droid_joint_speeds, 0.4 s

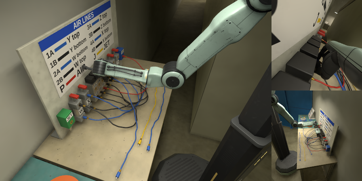R joints -49 26 68 -49 -89 100, 603 344 108, 29 1 -96, 63 -75 19, 0, tips 18 49 129, 23 78 131, 8 54 76, -14 52 67. Torso joints 794. Base. Camera -246 604 762, 66 -36 -66, -48 -88 0

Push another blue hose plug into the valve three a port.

[0.00, -0.01, 0.01, 0.00, 0.00, 0.00, 0.89, 0.007, -0.036, 0.000, 0.000, 0.010, -0.001, 0.000, -0.006, 0.025, 0.000, -0.002, 0.015, 0.000, 0.000, 0.000, 0.000]
